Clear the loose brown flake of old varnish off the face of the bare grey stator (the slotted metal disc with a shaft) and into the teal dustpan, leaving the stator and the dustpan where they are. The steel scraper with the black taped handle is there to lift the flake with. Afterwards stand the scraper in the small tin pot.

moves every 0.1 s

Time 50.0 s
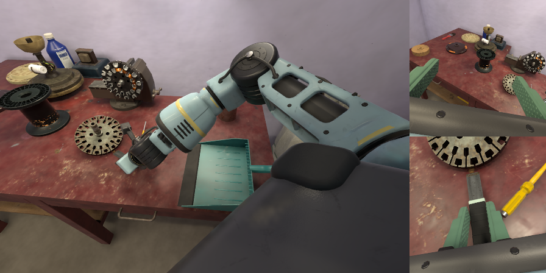C546 R431627343440569540553498584026e527547339 L371506243462526589592510537110e392536131

hold
hold
hold
hold
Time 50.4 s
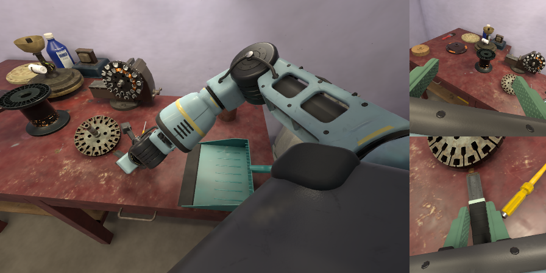C546 R431627343440569540553498584026e527547339 L372506243462526589592510537110e392536131

hold
hold
hold
hold
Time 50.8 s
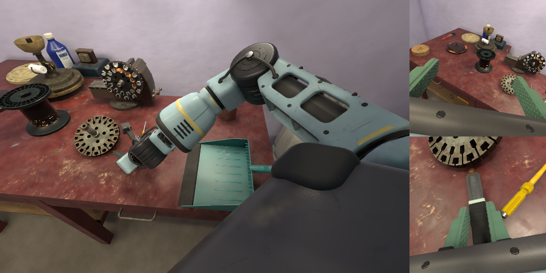C546 R431627343440569540553498584026e527547339 L372506243462526589592510537110e392536131

R500498499500500499500
R500497499
R498496500499500498500
R497495502498501496500
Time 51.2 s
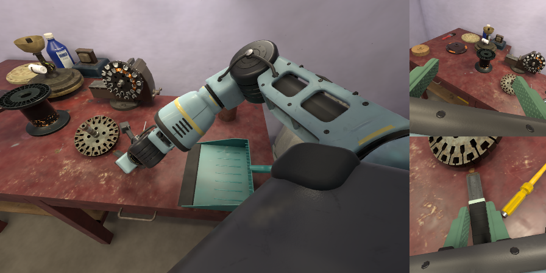C546 R430626343441571540553497584026e526545339 L372506243462526589592510537110e392536131

R495495503497501495500
R494496503497500496500
R494497503497500496500
R496498503498500497500
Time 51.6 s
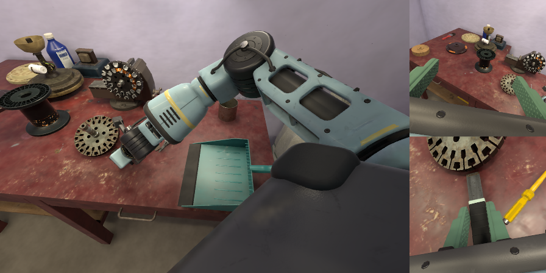C546 R428624344446576537554497584026e522541337 L372506243462526589592510537110e392536131

R497499502499500498500
R499501500
R500502500
hold
